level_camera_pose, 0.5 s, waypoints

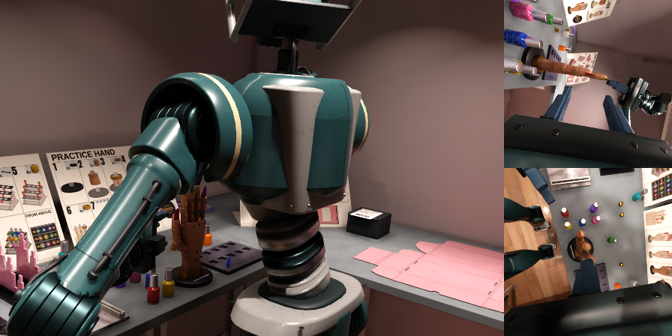R -118 262 1196, -26 97 -1, -80 -21 56, 0. L -172 344 1045, 26 0 97, 0 -100 0, 56. Base. Camera 527, 1 18 98, 100 -7 0
R470565549474597499420479556000 L457586511526500597500400500056 B500500500

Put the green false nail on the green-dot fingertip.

R470566549475597499420479556007
